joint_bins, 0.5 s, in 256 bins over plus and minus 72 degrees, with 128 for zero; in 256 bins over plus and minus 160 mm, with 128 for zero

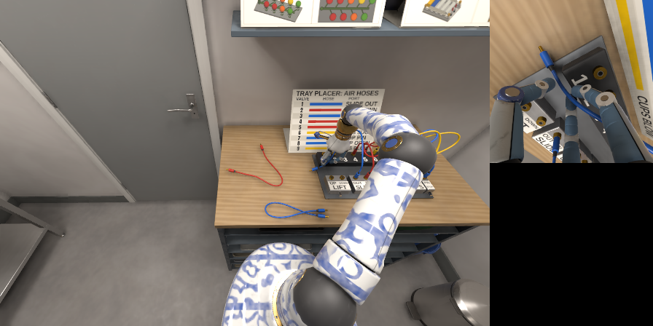R joints 43 59 37 68 -35 64 54, 600 -233 59, 1 0 -100, 53 -85 0, 19, tips 0 -35 147, 8 4 147, -7 4 147. Torso joints 595. Base. Head 0 50. Camera 17 151 735, 64 0 -77, 0 -100 0

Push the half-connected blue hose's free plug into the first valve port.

130 139 135 108 151 154 132 33 128 128 128 128 128 128 128 128 128 128 128 128 128 128 128
